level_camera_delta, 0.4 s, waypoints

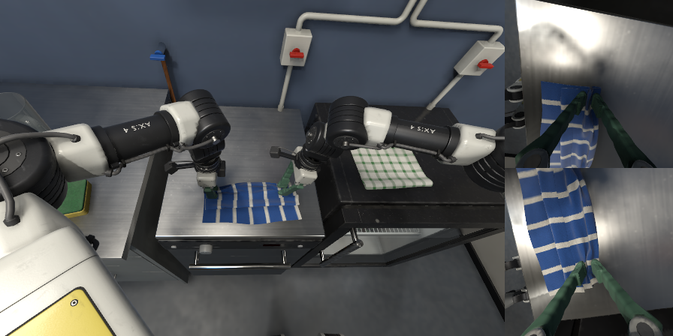R 147 641 344, -22 97 -1, -2 0 100, 11. L -81 643 327, 0 100 0, -2 0 100, 11. Camera 1498, 6 84 55, 100 -7 0

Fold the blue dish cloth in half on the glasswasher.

R500501496500500500493 L499501495500500500493
